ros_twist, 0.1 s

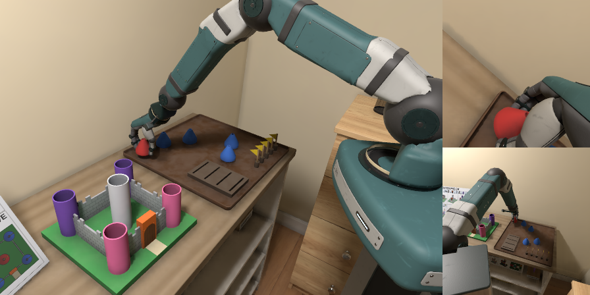R 617 -381 37, -1 -1 -100, 82 -57 0, 47, tips 15 15 124, 21 77 125, 4 76 125. Base. Camera 402 454 557, -4 -86 -51, -100 -1 9

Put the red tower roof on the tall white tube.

twist: {linear: {x: 0.001, y: -0.004, z: 0.047}, angular: {x: 0.00, y: 0.00, z: 0.00}}
gripper: {position: 0.032}
thumb: {thumb_x: 0.000, thumb_y: 0.000, thumb_z: 0.000}
index: {index_x: 0.000, index_y: 0.000, index_z: 0.000}
middle: {middle_x: 0.000, middle_y: 0.000, middle_z: 0.000}
cmd_vel: {linear: {x: 0.000, y: 0.000}, angular: {z: 0.00}}
